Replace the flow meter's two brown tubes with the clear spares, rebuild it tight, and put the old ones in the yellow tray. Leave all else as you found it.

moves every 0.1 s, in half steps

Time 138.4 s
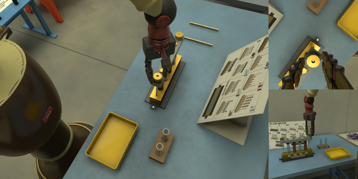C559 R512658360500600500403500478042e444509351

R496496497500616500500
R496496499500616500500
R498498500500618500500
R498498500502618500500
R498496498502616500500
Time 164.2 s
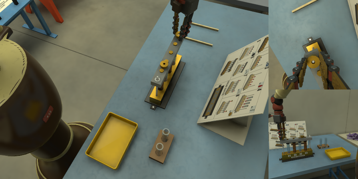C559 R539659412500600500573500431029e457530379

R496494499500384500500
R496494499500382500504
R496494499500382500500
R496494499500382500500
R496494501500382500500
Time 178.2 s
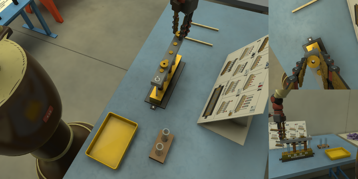C559 R538659412500600500566499425030e456529379

R496494499500390500500
R496494499500390500500
R496494501500390500500
R496494501500390500500
R496494499500388500500
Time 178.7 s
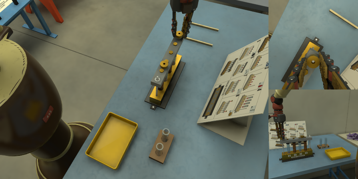C559 R539659412500600500598500522029e456529379

R496494499500388500500
R496494499500390500504
R496494499500390500500
R496494499500390500500
R496494499498390500500
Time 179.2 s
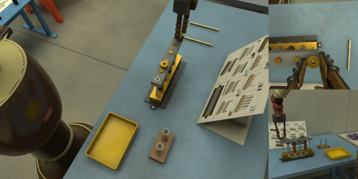C559 R538658412500600500536500593029e456529379

R496496499498390500500
R496496499500390500500
R496496499500390500500
R496494499500390500500
R496494499500390500500
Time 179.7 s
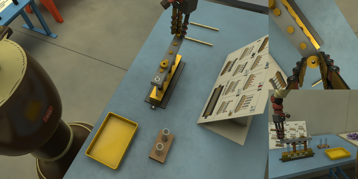C559 R538658412500600500450500587029e456529379

R496494499500390500500
R496494499500390500500
R496492499500390500500
R496492499500390500500
R496492499500398500500
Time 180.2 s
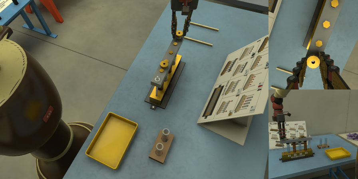C559 R538658412500600500400500497029e456529379

R496494499500434500500
R496494499500474500500
hold
hold
R496482499
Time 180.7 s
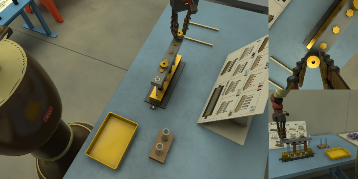C559 R538658412500600500403500477029e456529379

R495470495500506500500
R484464475500538500500
R471472448500574500500
R464490429502594500500
R464506427500592500500
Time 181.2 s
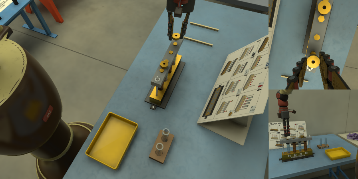C559 R534653404500600500402500520029e452521373

R475524449500560502500
R488536476498524500517
R497532495
R496516501
R496500499500498500500
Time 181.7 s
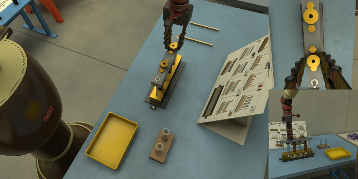C559 R531660397500600499411500545039e453522371

hold
hold
hold
hold
hold
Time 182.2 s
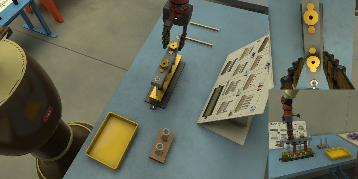C559 R531660397500600500411500545046e453523371

hold
hold
hold
R489494482500500500510
R482494466
R475492455
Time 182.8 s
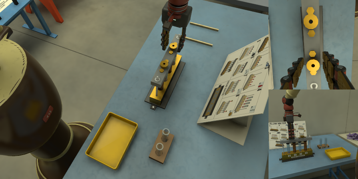C559 R529660394500600499411500545046e453521369

R476492453
R478508462
R486522475500500500460
R492532486500500500460
R497532495500500500460
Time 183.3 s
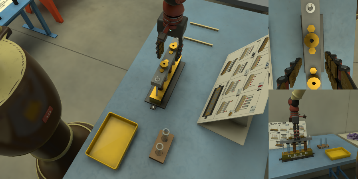C559 R525663386500600500411500545056e452520366

R496520497500500500460
R496504499500500500460
R496494497500500498460
R496494499500500500460
R496494499500500500490
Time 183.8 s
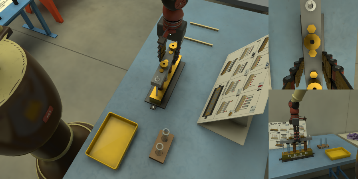C559 R525667386500600500411500545040e453522366

R496494499500500500490
R496494499500500500490
hold
hold
R496472499
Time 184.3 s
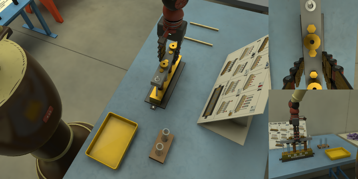C559 R525667386500600500411500545039e453522366

R496450499
R496432499
R499428496
R521438485
R550454472
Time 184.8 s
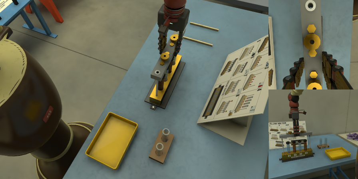C559 R526654385500600500411500545039e449515364

R582482460
R596510452
R592540453
R574564460
R541586475
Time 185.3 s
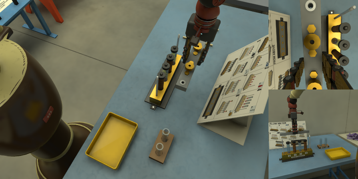C559 R549660374498600500411498545039e463530359

R514600488
R498608498
R496610499
R498612500
R498608500
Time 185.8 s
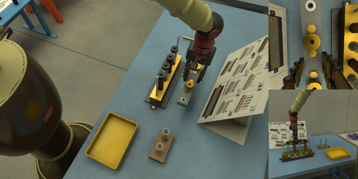C559 R551689373499600500411499545039e471552359

R496590499
R494566501501500496516
R496538501
R496518501
R496502499
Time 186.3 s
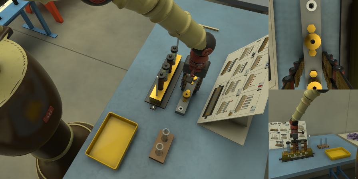C559 R551705373500600500411500545044e473565360

hold
hold
hold
R498498500
hold
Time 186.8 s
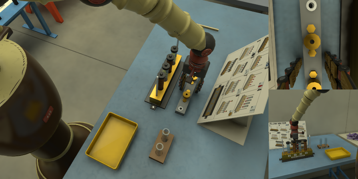C559 R551706373500600500411500545056e473565360

hold
hold
R496478497
R496458497
R498438498
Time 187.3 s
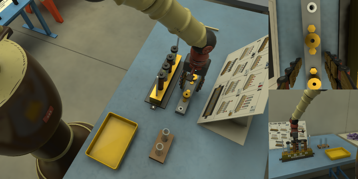C559 R551703373500600500411500545056e473562360

R496432499500508500490
R498432500500544500500
R498438500500582502500
R496442499502602502500
R498442500502606500500
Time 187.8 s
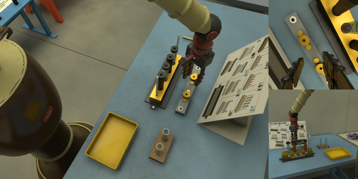C559 R551686373500600500449500586046e470550359

R498440498500608500500
R496440497500608502500
R496440499502608502500
R496440499502608500500
R494446501500608500500
